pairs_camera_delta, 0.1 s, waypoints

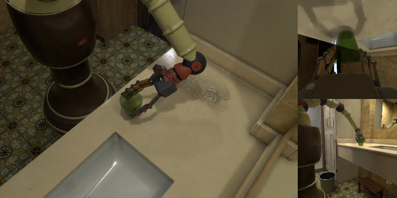R -67 19 935, -82 52 23, 32 75 -57, 81. Camera 1623, 3 -59 -81

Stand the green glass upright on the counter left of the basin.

position x=+0 y=+0 z=+0 rotation rx=+0.0 ry=+0.0 rz=-0.1 grip=+23
